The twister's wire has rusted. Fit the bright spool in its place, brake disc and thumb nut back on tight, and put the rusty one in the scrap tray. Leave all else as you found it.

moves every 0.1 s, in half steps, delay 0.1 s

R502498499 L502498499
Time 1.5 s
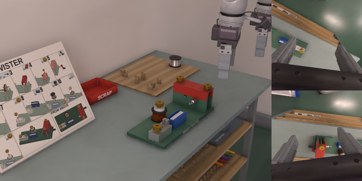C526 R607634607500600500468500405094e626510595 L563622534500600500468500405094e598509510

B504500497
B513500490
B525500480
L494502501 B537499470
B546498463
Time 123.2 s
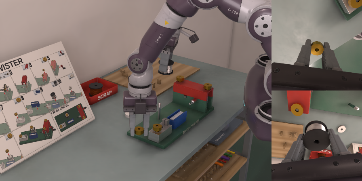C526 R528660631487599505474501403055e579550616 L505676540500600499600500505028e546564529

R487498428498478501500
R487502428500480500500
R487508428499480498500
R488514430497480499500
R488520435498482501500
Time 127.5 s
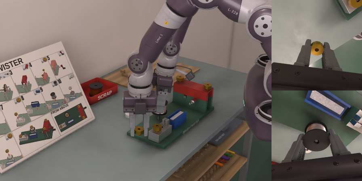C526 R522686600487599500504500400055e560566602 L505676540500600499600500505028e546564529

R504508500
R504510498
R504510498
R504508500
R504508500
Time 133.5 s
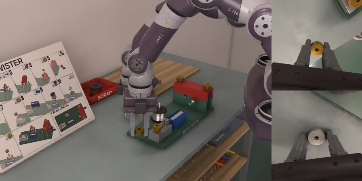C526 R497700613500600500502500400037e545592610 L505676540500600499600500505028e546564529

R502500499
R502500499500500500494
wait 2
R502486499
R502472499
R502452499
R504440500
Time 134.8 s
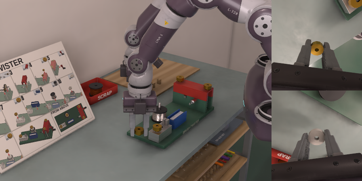C526 R501681612500600500502500400037e551577609 L505676540500600499600500505028e546564529

R540456481
R546470475
R553484472
R556492473
R557496475
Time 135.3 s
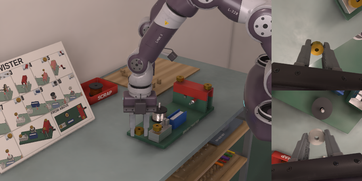C526 R513673605499600500502500400037e560565605 L505676540500600499600500505028e546564529

R553506476
R541516480
R525520488
R513520494
R506512499
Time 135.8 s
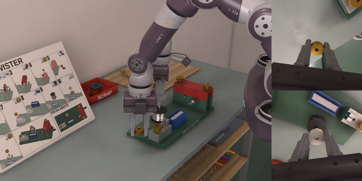C526 R523676600500600500502500400037e564562602 L505676540500600499600500505028e546564529

R504504500
hold
hold
hold
R500502500
R498506501
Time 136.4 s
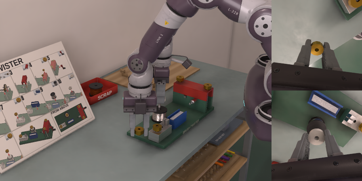C526 R523678600500600500502500400037e563563602 L505676540500600499600500505028e546564529

R501508502
R501506502
R501504502
R503504501
R504508500
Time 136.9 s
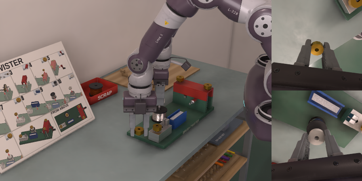C526 R523680601500600500502500400037e562564602 L505676540500600499600500505028e546564529

R504510498
R502510499
R503510501
R503508501
R502508499
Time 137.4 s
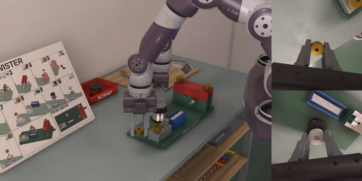C526 R523682601500600500502500400037e560566602 L505676540500600499600500505028e546564529

R502510499
R501508502
R503506501
R502504499
R503506501
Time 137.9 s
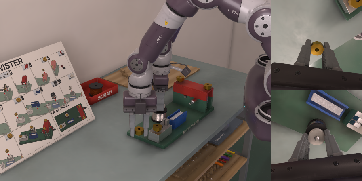C526 R523685601500600500502500400037e559568602 L505676540500600499600500505028e546564529

R503504501
R503504501
R503504501
R503504501
R503504501
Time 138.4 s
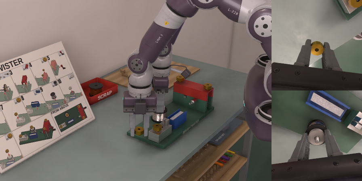C526 R523687601500600500502500400037e558569602 L505676540500600499600500505028e546564529

R503498501
hold
hold
hold
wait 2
R503498501500500500519
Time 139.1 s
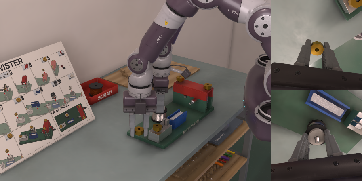C526 R523687601500600500502500400037e558569602 L505676540500600499600500505028e546564529

hold
hold
hold
hold
R500490500
R502474499500500500538
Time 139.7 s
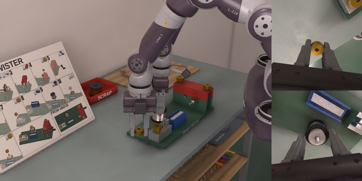C526 R523686601500600500502500400056e558569602 L505676540500600499600500505028e546564529

R502454499
R503436501
R507434510500502500500
R514440524500506500500
R521450539500510500500
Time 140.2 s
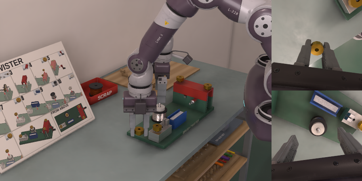C526 R524673602500600500501500400094e565560603 L505676540500600499600500505028e546564529

R528458549502514499500
R532462556502516499500
R535468559499516498500
R538478559499516498500
R539490561502516499500
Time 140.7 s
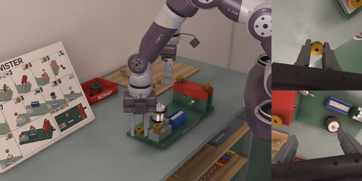C526 R531662616500600499488499401094e575552610 L505676540500600499600500505028e546564529

R538496564502516499500
R540498565502516499500
R540498565502516499500
R540496563502516499500
R542494564502518499500
